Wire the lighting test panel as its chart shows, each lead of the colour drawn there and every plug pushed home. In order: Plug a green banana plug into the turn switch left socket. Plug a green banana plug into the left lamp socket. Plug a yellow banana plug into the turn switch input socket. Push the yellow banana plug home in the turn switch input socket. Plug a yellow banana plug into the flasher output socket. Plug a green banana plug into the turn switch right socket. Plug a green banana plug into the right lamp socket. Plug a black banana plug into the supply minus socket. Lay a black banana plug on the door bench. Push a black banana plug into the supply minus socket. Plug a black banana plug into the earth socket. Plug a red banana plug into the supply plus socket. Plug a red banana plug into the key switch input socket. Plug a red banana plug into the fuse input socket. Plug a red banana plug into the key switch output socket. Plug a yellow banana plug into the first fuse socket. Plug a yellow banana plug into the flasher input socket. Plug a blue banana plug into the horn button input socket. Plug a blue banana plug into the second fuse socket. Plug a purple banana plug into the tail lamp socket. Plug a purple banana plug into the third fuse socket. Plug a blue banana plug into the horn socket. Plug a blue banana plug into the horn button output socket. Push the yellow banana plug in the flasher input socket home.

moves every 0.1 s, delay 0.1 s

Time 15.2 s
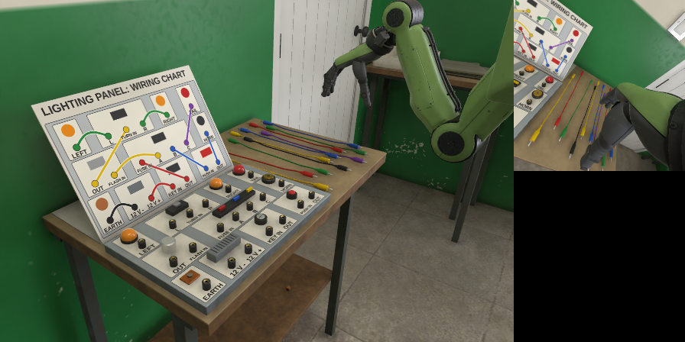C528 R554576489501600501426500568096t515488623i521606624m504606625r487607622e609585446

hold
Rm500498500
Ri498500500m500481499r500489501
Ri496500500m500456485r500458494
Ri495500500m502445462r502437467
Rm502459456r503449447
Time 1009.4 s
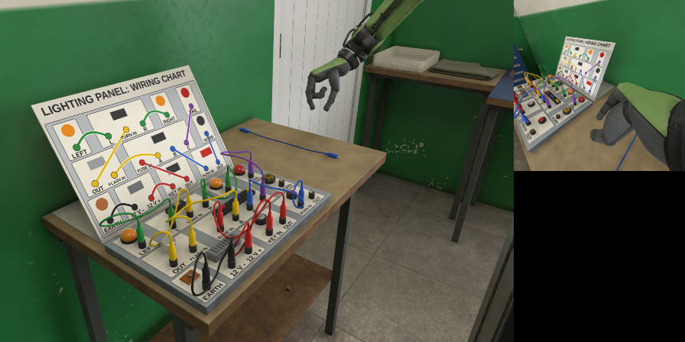C528 R540587504489588453402498519011t515528624i515565625m507543574r490541566e610492501

R482508513518506497500
R485509512517507498500
R488509511515509498500
R491509510514511498500
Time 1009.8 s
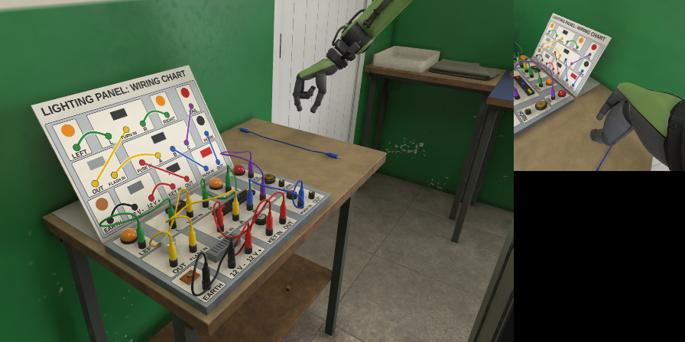C528 R533591511490597477404496528011t515528624i515565625m507543574r490541566e607491502

R493509509513512498500
R494508510512513498500
R495507510512514498500
R496506510511515498500
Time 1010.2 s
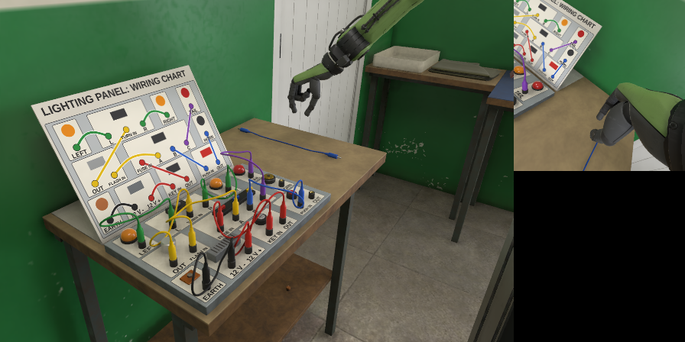C528 R530595516491600498411493544011t515528624i515565625m507543574r490541566e609495500

R497504509510515497500
R497503508510516497500
R498503508509516496500
R499502508508516496500
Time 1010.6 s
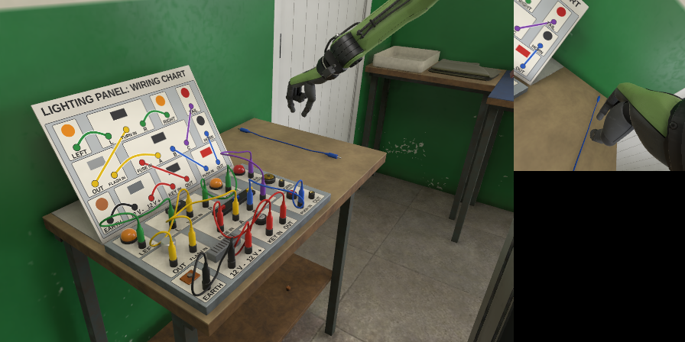C528 R529597521496599514423489562011t515528624i515565625m507543574r490541566e610503496

R499500508507517496500
R499499507506517495500
R500499506506517494500
R501498505505517494500
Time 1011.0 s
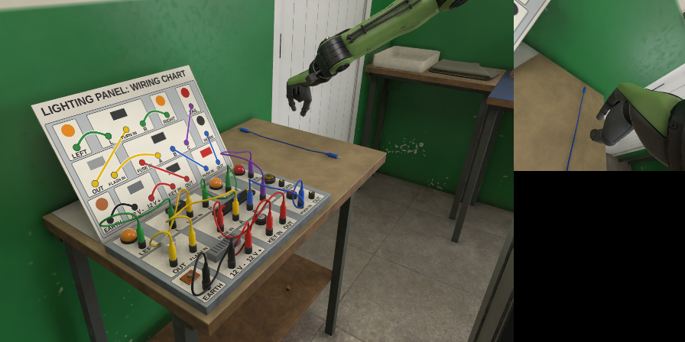C528 R529597525508597523439487578011t515528624i515565625m507543574r490541566e607512491

R501497505504517494500
R502497505503517493500
R502496504502517493500
R503494504502517493500
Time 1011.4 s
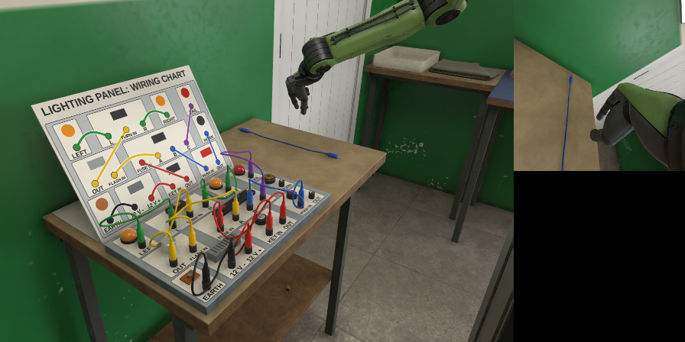C528 R531597528523594524460487591011t515528624i515565625m507543574r490541566e601520486

R503493503501517492500
R503493503500517492500
R503493502500517492500
R505492502499517492500
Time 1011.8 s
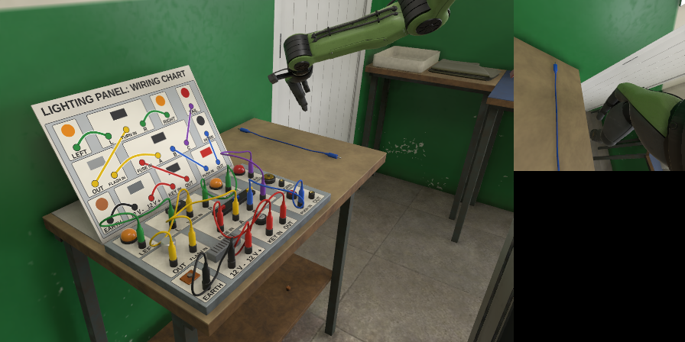C528 R533594529539591516483490598011t515528624i515565625m507543574r490541566e591524482

R506492500498517492500
R507492499498516492500
R508493498497516491500
R510494497496516491500
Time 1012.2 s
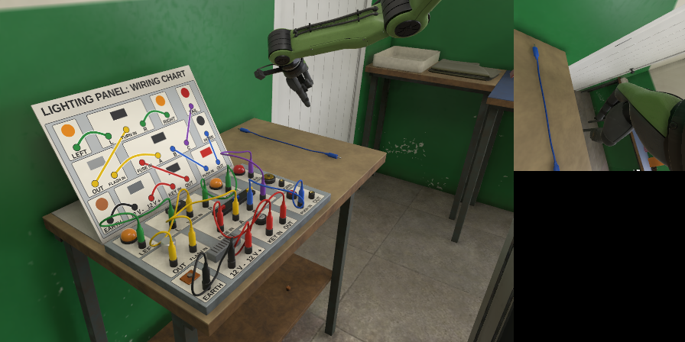C528 R536591529552586503506493600011t515528624i515565625m507543574r490541566e580525479

R511494496496516491500
R512495495496516492500
R513496494495515492500
R514496493494515491500
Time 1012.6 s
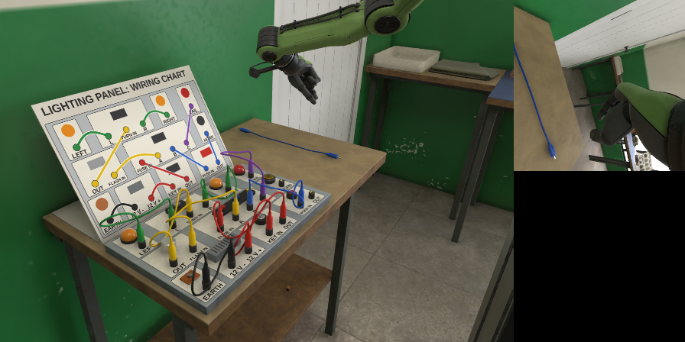C528 R542589527560578484529497596011t515528624i515565625m507543574r490541566e570523477

R516496490494515491500
R517497488494515491500
R518497487494514491500
R517497487494512492500
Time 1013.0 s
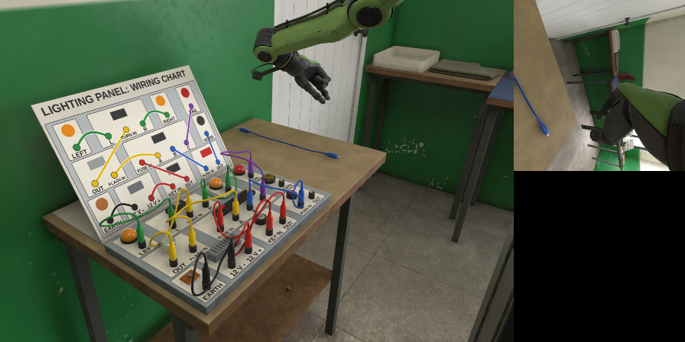C528 R549588522564567463550501587011t515528624i515565625m507543574r490541566e560520475

R515498489495509493500
R513498491496507495500
R509499493498505496500
R505499495499503498500
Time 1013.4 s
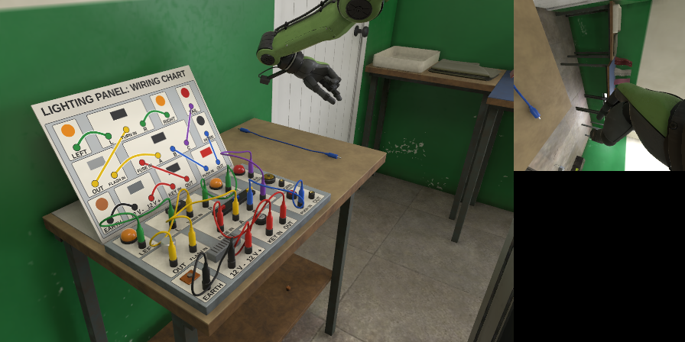C528 R555587517564558450561502579011t515528624i515565625m507543574r490541566e555516475

hold
hold
R501500500500500500500
hold
hold
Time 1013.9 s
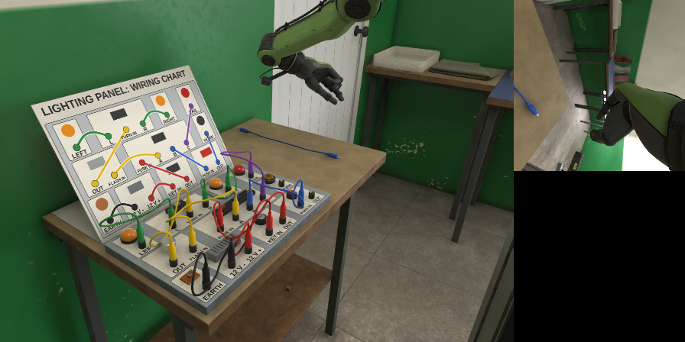C528 R556587516564557448562501578011t515528624i515565625m507543574r490541566e554516474

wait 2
R500501500
R500506500e499507500
R499514499e499515500
R499522499e499520500
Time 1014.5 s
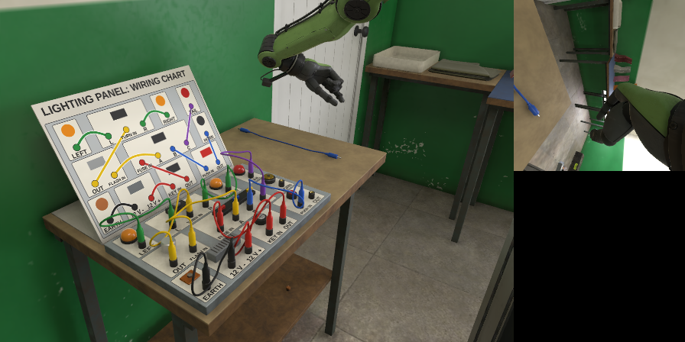C528 R557589516564557448562501578011t515528624i515565625m507543574r490541566e554517474

R499527500e499522499
R500527501e499523499
R500525500e499522500
R499523500e500522500
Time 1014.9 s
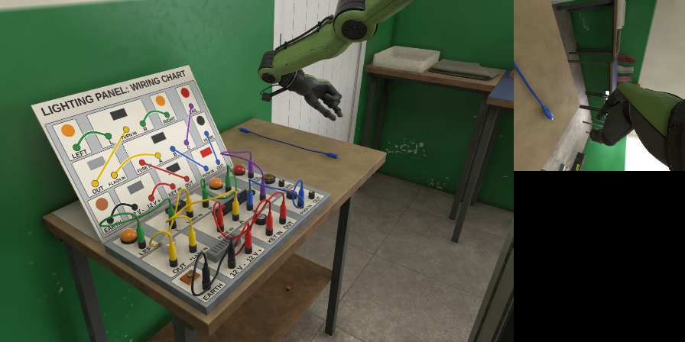C528 R557600515564557448562501578011t515528624i515565625m507543574r490541566e554526474

R499522500e500522500
R499522501e500522500
R500524501e500522500
R500522500e500522500
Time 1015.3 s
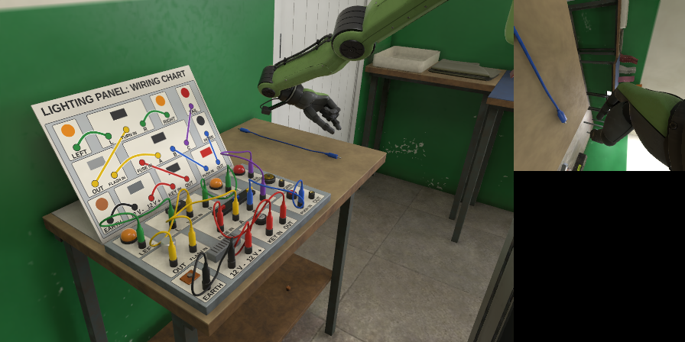C528 R556610515564557448562501578011t515528624i515565625m507543574r490541566e554536474

R499516500e501521501
R499508500
R500502500
hold
